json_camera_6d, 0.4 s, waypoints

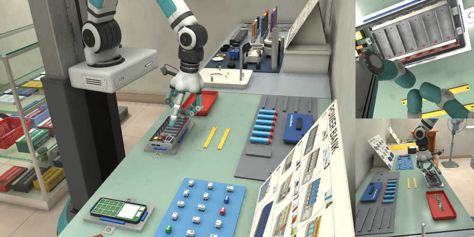R 21 -19 1168, -9 88 46, 99 10 1, 10, tips 0 -13 133, 112 -37 129, 8 11 133, -8 11 132, -113 -36 129. Base. Camera 1343, -7 -90 -44
{"arm": {"position": [0.021, -0.019, 1.168], "rotation": [0.034, -0.460, 0.887, 0.995, 0.099, 0.014], "gripper": 0.010, "thumb": [0.000, -0.013, 0.133], "index": [0.112, -0.037, 0.129], "middle": [0.008, 0.011, 0.133], "ring": [-0.008, 0.011, 0.132], "little": [-0.113, -0.036, 0.129]}, "base": [0.000, 0.000, 0.000]}

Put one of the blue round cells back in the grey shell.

{"arm": {"position": [0.021, -0.018, 1.168], "rotation": [0.036, -0.460, 0.887, 0.995, 0.099, 0.011], "gripper": 0.052, "thumb": [0.000, -0.043, 0.149], "index": [0.100, -0.033, 0.139], "middle": [0.027, 0.037, 0.150], "ring": [-0.027, 0.038, 0.149], "little": [-0.101, -0.032, 0.139]}, "base": [0.000, 0.000, 0.000]}
